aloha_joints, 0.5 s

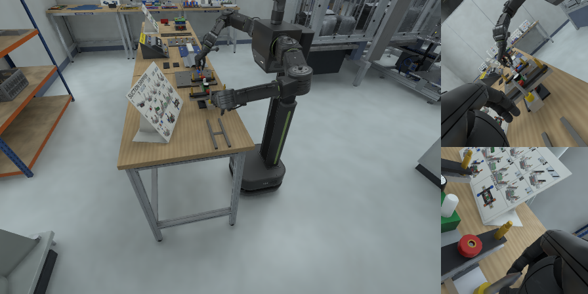R joints 108 73 -122 132 54 -46 52, 445 -219 1035, 1 3 -100, 93 37 2, 4, tips 12 27 104, 14 51 105, 5 37 59, -9 35 52, -18 34 47. L joints 83 77 -93 82 148 -80 -95, 445 355 1070, 0 -34 -94, -1 94 -34, 52, tips 13 -7 105, 20 -71 106, 6 -72 105, -9 -34 55, -18 -33 50. Torso joints 806. Base. Camera 655 1177 1595, -19 -71 -67, -97 23 2
[1.455, 1.342, -1.623, 1.433, 2.575, -1.403, -1.656, 0.64, 0.013, -0.007, 0.105, 0.020, -0.071, 0.106, 0.006, -0.072, 0.105, -0.009, -0.034, 0.055, -0.018, -0.033, 0.050, 1.884, 1.276, -2.133, 2.304, 0.948, -0.806, 0.907, 0.05, 0.012, 0.027, 0.104, 0.014, 0.051, 0.105, 0.005, 0.037, 0.059, -0.009, 0.035, 0.052, -0.018, 0.034, 0.047, 0.806, 0.000, 0.000, 0.000]

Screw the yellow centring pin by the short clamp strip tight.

[1.455, 1.342, -1.623, 1.433, 2.575, -1.403, -1.657, 0.65, 0.013, -0.007, 0.105, 0.020, -0.072, 0.106, 0.006, -0.072, 0.105, -0.009, -0.034, 0.056, -0.017, -0.033, 0.050, 1.884, 1.276, -2.133, 2.304, 0.948, -0.806, 0.907, 0.00, 0.004, 0.033, 0.104, 0.022, 0.045, 0.105, 0.005, 0.037, 0.061, -0.009, 0.035, 0.055, -0.017, 0.034, 0.050, 0.806, 0.000, 0.000, 0.000]
